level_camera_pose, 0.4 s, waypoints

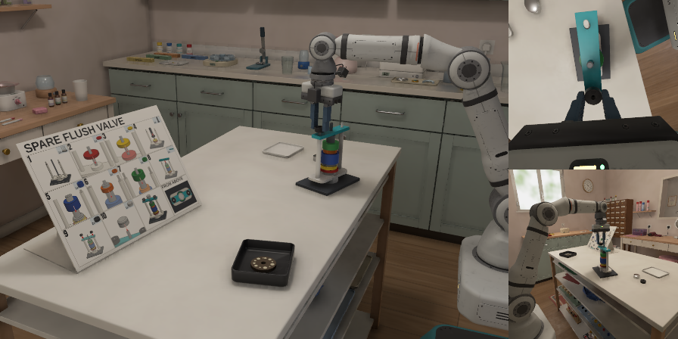R 190 402 1413, 0 100 0, 71 0 -70, 29. Base. Camera 597, 0 35 93, 100 0 0
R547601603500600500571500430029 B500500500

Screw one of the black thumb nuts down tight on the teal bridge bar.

R547602603500600500571500430000
